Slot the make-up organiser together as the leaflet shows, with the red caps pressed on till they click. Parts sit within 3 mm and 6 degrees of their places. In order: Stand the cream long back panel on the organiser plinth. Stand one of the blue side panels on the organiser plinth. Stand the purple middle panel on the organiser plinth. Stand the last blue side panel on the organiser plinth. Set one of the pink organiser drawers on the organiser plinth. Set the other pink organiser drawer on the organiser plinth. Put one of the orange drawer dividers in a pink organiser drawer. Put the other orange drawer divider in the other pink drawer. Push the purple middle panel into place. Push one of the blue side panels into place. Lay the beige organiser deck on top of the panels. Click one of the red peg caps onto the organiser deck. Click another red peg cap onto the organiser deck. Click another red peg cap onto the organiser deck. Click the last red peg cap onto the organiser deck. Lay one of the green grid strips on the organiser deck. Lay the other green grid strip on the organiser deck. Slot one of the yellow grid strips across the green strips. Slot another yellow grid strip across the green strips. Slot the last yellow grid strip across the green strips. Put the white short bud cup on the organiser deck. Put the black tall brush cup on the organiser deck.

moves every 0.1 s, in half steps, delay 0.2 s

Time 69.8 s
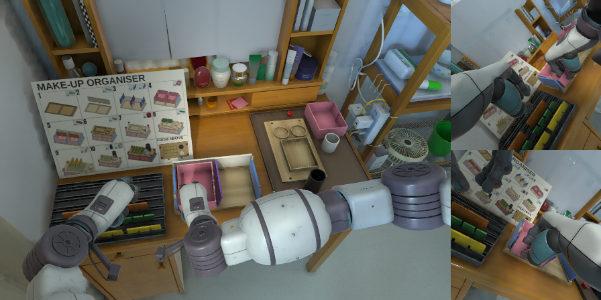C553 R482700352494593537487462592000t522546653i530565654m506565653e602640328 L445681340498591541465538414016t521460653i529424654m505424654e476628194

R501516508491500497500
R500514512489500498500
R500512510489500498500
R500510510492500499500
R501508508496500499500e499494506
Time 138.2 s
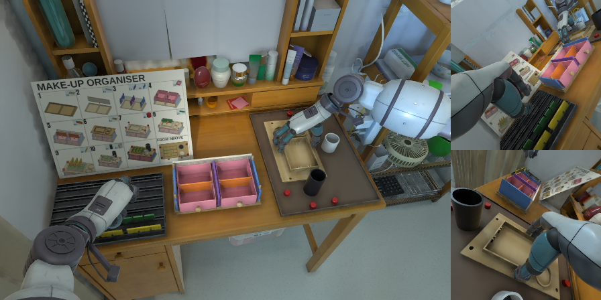C553 R567706412500600500401500483096t522500653i530617655m506617655e684639358 L444680339497591541466538414020t521462653i529422655m505422654e463603194

Rt500508501i500494501m500498500
Rt500519501i500489501m500497500
R500498500t501526500i499485501m500494500
R500478500t501524500
R500452500
R498418500t501522500
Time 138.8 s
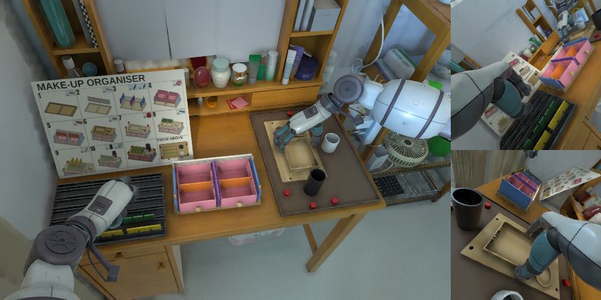C553 R567706412500600500401500483093t522503654i530615655m506616655e684639358 L444680339497591541466538414020t521462653i529422655m505422654e463603194

R495398497
R493386497
R489386496500502500500
R482394491498512500500
R475402486498524500500e505472517
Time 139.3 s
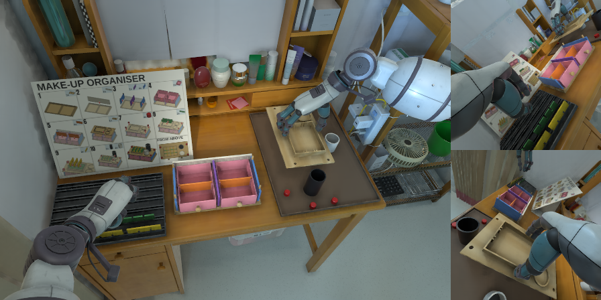C553 R566678412500600501401500484092t522503654i529615655m506616655e688631363 L444680339497591541466538414020t521462653i529422655m505422654e463603194

R469418481498532500500e502478514
R462432476498536500500
R450454470498538500500
R442468465500540500500
R435486460500538500500
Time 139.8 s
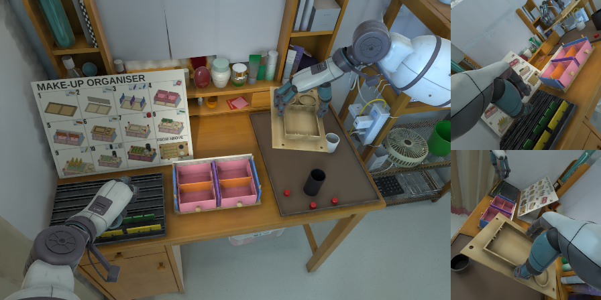C553 R558660407500600499400500509092t522503654i529615655m506616655e688627366 L444681339497591541466538414020t521462653i529422655m505422654e463603194

R433498460500538500500
R433508460502538500500
R435514460502538502500
R434520458502538500500t500522500i501486501
R435524460500538500500
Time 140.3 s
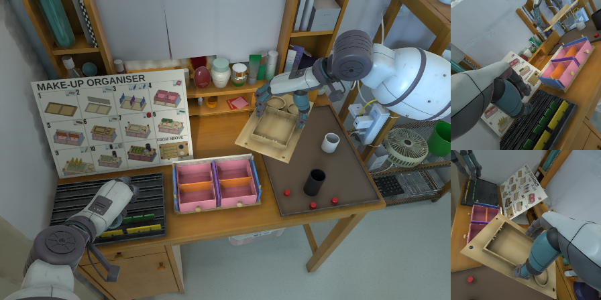C553 R541658397500600499410501544092t522503654i529615655m506616655e675631365 L444680339497591541466538414020t521462653i529422655m505422654e463603194

R435526460502538500500
R437530462502538500500
R437530460502538500500e422524466
R439530461502538500500e419520464
R439532461502538498500e415518461
